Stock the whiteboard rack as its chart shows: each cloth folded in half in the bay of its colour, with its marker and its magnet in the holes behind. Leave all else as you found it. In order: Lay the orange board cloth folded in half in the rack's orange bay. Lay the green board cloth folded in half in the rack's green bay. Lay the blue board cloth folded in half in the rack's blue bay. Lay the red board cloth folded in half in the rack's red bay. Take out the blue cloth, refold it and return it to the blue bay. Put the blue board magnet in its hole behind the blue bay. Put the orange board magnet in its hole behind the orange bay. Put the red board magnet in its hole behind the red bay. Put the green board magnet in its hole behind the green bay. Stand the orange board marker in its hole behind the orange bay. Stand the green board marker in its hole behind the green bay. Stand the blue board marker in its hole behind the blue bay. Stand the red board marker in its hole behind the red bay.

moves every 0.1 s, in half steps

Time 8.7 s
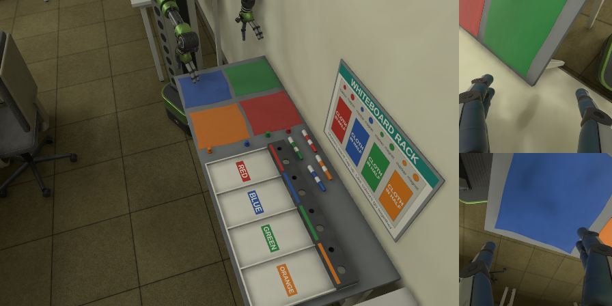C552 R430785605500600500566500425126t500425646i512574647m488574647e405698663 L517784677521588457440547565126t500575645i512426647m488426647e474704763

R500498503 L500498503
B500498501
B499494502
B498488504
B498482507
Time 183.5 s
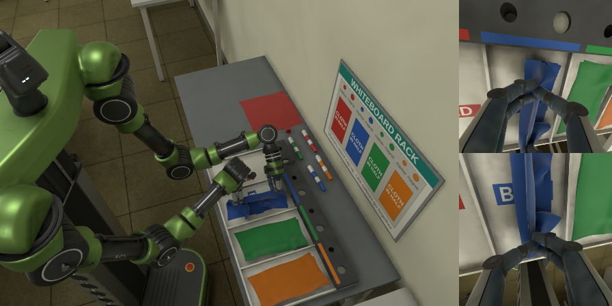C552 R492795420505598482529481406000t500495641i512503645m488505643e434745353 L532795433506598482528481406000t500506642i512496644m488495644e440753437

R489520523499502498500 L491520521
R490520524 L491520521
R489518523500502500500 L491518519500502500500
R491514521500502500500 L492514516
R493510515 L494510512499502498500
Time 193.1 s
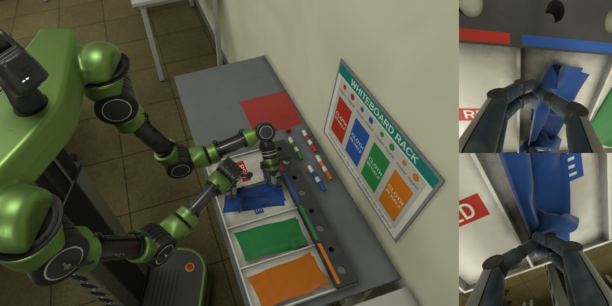C552 R487801433500600493503493400000t500495641i512504645m488505643e431746354 L528801446503600494527493404000t500506642i512496644m488495644e440753438

R501490484t500476504i500525502m500520503 L504492485t500524504i500474503m500477503
R503488483t500469505i500527502m500528503 L505488484t500529504i500473503m500472503
R504484485t500478503i500521501m500520502 L503486483i500479502
R504476485t500490501 L502482486t500510500i500490500m500490500
R502468486m500504500 L500482490
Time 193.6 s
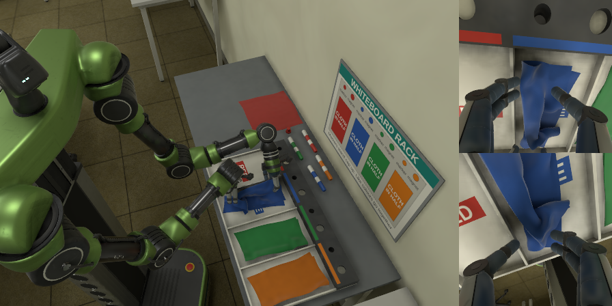C552 R488798429500600493503493400049t500466645i512532646m488533647e431747352 L529799442503600494527493404050t500534645i512467647m488467647e440753438

R502462486 L501478492
R502460486 L499476491
R502464486502498499500 L500472490
R502468486502496499500 L500472490
R503470488503492500500 L500472490
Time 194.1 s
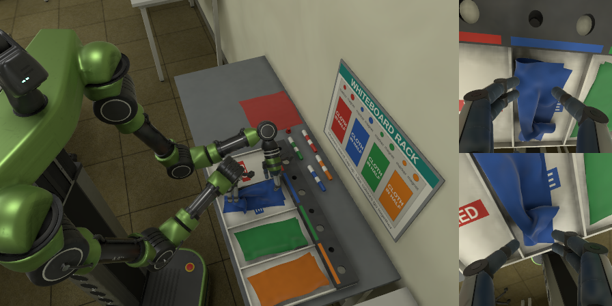C552 R489791427500600494504494400050t500466645i512533646m488533646e431747351 L529794441503600494527493404051t500535645i512466647m488467646e441753437

R503472488503490500500 L500474490501500502500
R503472488503486500500 L500472490503500500500
R502476489503484500500 L502472489504498502500
R503478490506480501500 L502472489506498501500
R503484490506478501500 L502474489506498501500
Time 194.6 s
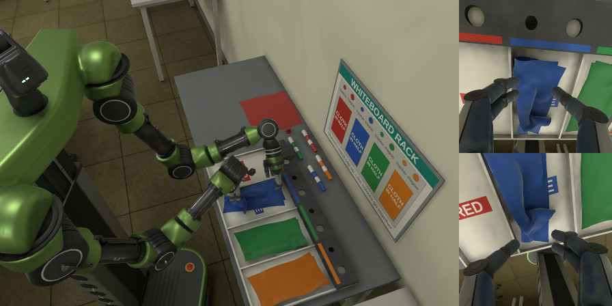C552 R490786425500600497515497401050t500466645i512533646m488533646e432747350 L530789439502600496528496404051t500535645i512466647m488467646e442753437

R501488492506476501500 L502476489507498502500
R502490493506476501500 L502478489507498502500
R501494494506480501500 L503480490
R500496497504486502500 L501486492506500501500
R498498497 L499492496503500500500
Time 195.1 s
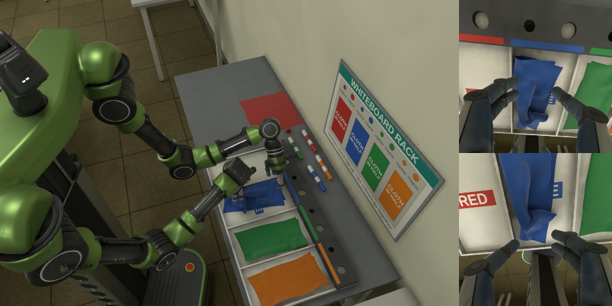C552 R491785424500600500529500404050t500466645i512533646m488533646e434747350 L531785437501600500529500404051t500535645i512466647m488467646e444752436

L498496497
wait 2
R495502496t500508500i500492500m500492500
R490508493500502500500t500512500i500489500m500488500
R481518487500504500500t500512500i500488500m500488500
R474528482500506500500t500512500i500489500m500488500
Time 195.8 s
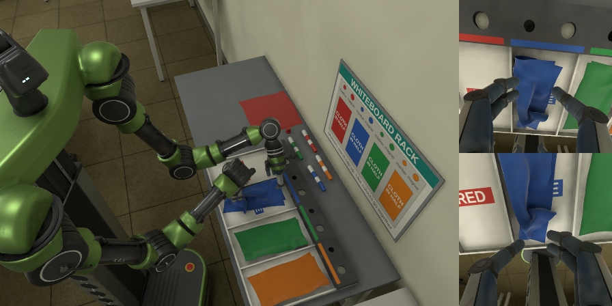C552 R490786423499600500529501404031t500476645i512524646m488524647e433747349 L531785437501600501529500404051t500535645i512466647m488467646e444752436

R473534480500508497500t500512500i500489500m500488500
R473538480t500503500i500499500m500498500
R477540482500506500500t500511495i500491497m500491497
R479542485500506500500t500503500i500495500m500496500
R485542489i500497501
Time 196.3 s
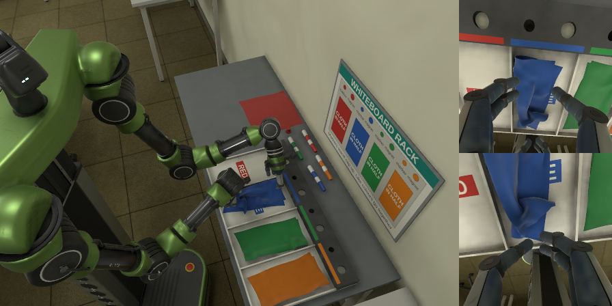C552 R485794420500600500525500403006t500489643i512513645m488512645e427751344 L531785437501600501529500404051t500535645i512466647m488467646e444752436

R489542491i500498501
R494542495t500507497i500494498m500494498
R498542497t500499500i500498500m500499500
R499536498t500498501m500501501
R497530500t500496502i500502501m500503501
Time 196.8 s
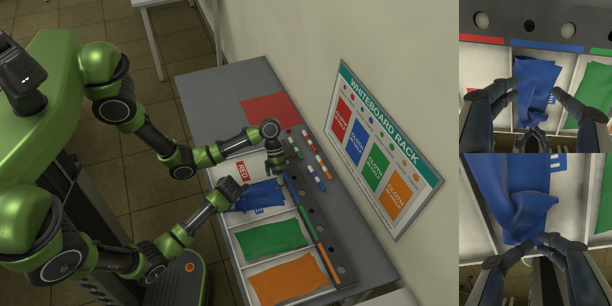C552 R484803419500600500524500403002t500490644i512510646m488509646e425752342 L531785437501600501529500404051t500535645i512466647m488467646e444752436

R497520500
R497514500
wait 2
R499502498
L499498498
hold
R499502498
hold
R501502494
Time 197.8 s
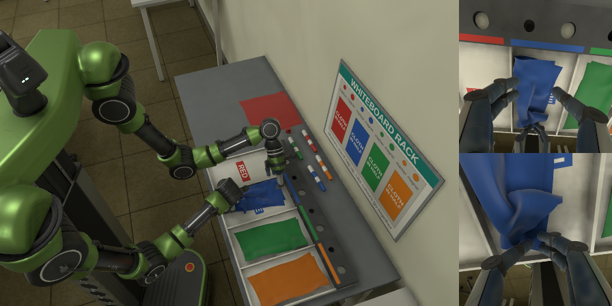C552 R484806419500600501524501403006t500488645i512511646m488511646e425752342 L531785437501600501529500404051t500535645i512466647m488467646e444752436

R503502490500498500500t500498500
R505502486500496500500
R506500481500494500500
R506500478500492500500t500499501
R508502477500490500500t500499500
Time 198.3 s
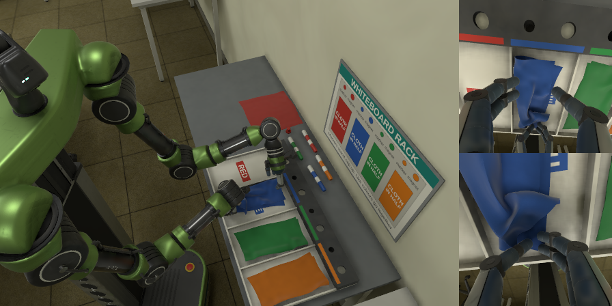C552 R485806417500600501527501404007t500487645i512511646m488511646e426752342 L531785437501600501529500404051t500535645i512466647m488467646e444752436

R510502476500490500500t500504499i500497499m500497499
R510502476500492500500t500508497i500494498m500494498
R510500476498492501500t500509496i500493497m500493497
R508500477498492501500t500506497i500495498m500495498
R509498479499492498500t500501500i500499500m500499500
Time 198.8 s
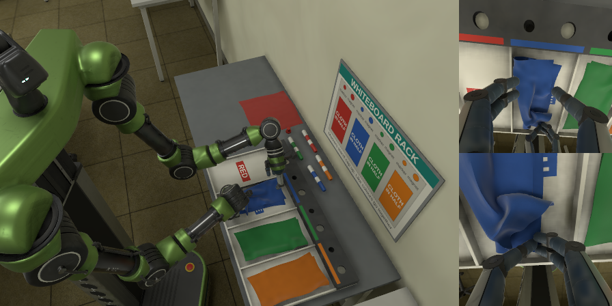C552 R487806412499600501533501405000t500494642i512505644m488505644e427752340 L531785437501600501529500404051t500535645i512466647m488467646e444752436

R507498480500492500500t500493504i500506503m500506503
R507498480500492500500
R507500482500492500500t500495502
R505502486t500497501
R501502492t500498501m500501500
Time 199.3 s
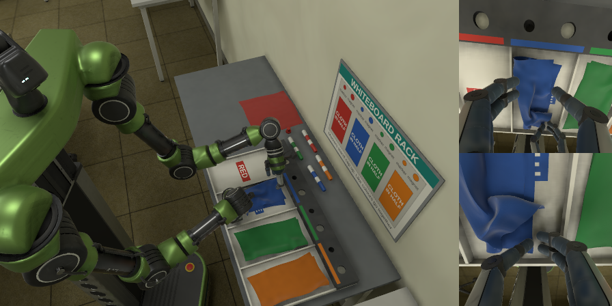C552 R489806409500600501538501407005t500488645i512511647m488511647e427752340 L531785437501600501529500404051t500535645i512466647m488467646e444752436

hold
hold
hold
R498500497499496498500t500499500
R498496497499494498500
R499490498500490497500
